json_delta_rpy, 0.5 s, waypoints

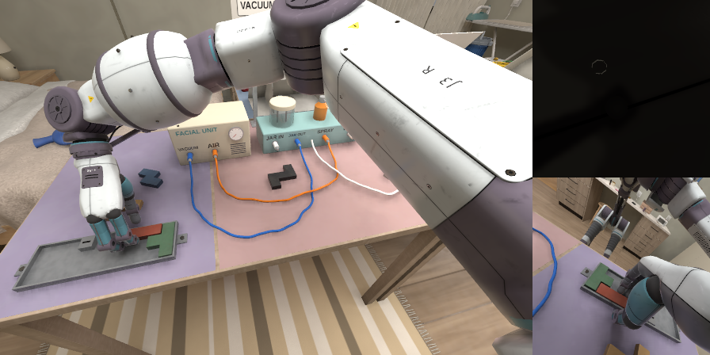R 599 189 828, -2 0 -100, -100 6 2, 38, tips 22 29 153, 30 87 154, 6 87 154. L 760 561 932, 0 -2 -100, -8 100 -2, 66, tips 21 -15 153, 30 -101 155, 5 -102 155. Camera 257 -24 1235, 70 -21 -69, -29 -96 0

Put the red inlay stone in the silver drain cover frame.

{"right": {"position": {"x": 0.4, "y": -3.2, "z": -0.8}, "rotation": {"roll": 0.0, "pitch": 0.0, "yaw": -0.5}, "grip": 0.31, "thumb": {"thumb_x": 0.3, "thumb_y": -0.6, "thumb_z": 0.0}, "index": {"index_x": 0.0, "index_y": -1.6, "index_z": -0.2}, "middle": {"middle_x": 0.1, "middle_y": -1.3, "middle_z": -0.3}}, "left": {"position": {"x": 0.1, "y": 0.0, "z": -0.1}, "thumb": {"thumb_x": -0.3, "thumb_y": -0.4, "thumb_z": 0.0}, "index": {"index_x": -0.1, "index_y": 0.3, "index_z": 0.0}, "middle": {"middle_x": 0.0, "middle_y": -0.1, "middle_z": 0.0}}}
